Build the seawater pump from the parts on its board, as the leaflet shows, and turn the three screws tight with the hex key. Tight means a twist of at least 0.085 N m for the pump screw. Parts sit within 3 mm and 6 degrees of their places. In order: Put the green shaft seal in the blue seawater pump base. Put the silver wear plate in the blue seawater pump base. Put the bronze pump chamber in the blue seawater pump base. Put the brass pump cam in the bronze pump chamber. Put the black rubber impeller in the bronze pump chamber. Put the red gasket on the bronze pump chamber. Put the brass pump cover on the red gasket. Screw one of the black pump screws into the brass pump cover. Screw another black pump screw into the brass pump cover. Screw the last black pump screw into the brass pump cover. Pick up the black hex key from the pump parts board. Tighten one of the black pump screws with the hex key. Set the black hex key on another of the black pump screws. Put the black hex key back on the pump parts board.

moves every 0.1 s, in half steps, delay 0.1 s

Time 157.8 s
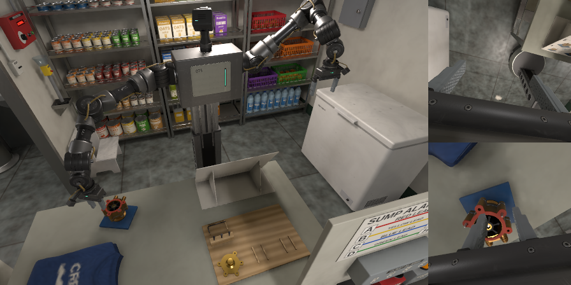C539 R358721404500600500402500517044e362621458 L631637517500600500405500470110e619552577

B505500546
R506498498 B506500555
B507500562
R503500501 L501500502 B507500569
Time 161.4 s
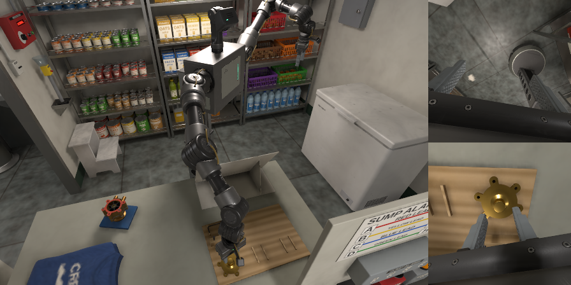C539 R507741355499600500415500447044e482636401 L633637623500600500449500414110e583552659

R500546500
R500532500
R500524500
R500516500
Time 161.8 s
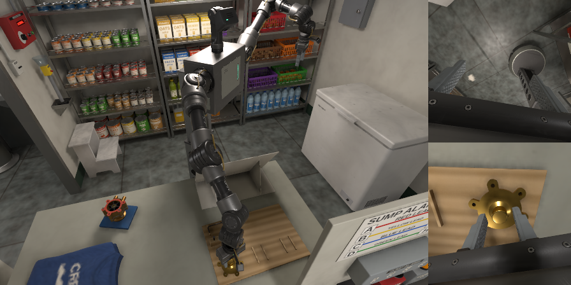C539 R507748355500600500415500447044e485641404 L633637623500600500449500414110e583552659

hold
hold
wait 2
R498500501
R498500501499498498460
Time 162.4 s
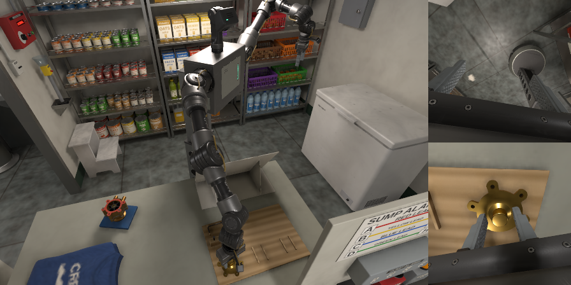C539 R507749355500600500415500447044e486643404 L633637623500600500449500414110e583552659

R498498501499498498460
R500498500500500500460
R500500500500500500460
R500500500500500500473
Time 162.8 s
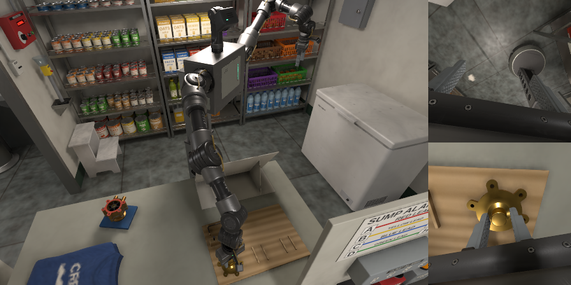C539 R507749355500600500416500446025e485643404 L632637623500600500449500414110e583552659

hold
hold
R500492500
R500482500 L500500500
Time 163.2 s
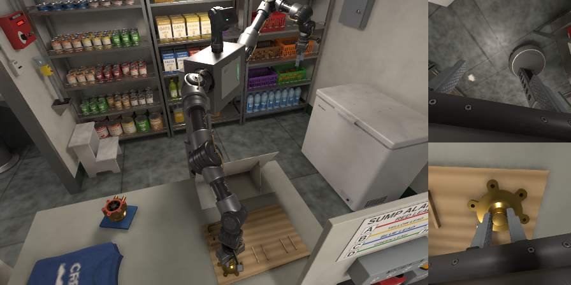C539 R506749355500600500416500446025e485643404 L633637623500600500449500414110e583552659

R500464500
R499448503
R499424503
R493408503
